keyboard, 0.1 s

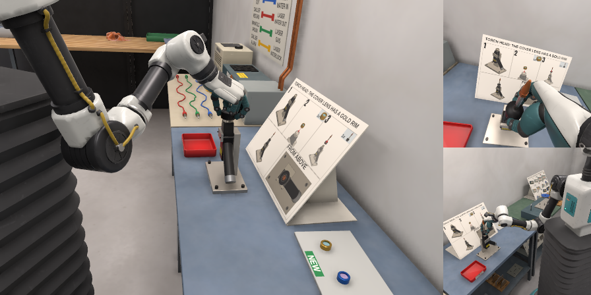R 37 301 851, 3 93 37, 100 0 -8, 34, tips 16 23 124, 24 72 125, 6 71 125, -9 40 60, -21 40 54. Base. Camera 507, 3 43 90, 100 -6 0

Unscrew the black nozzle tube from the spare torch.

> d1 q9 x15 ring 0 1 -2 little 0 1 -2
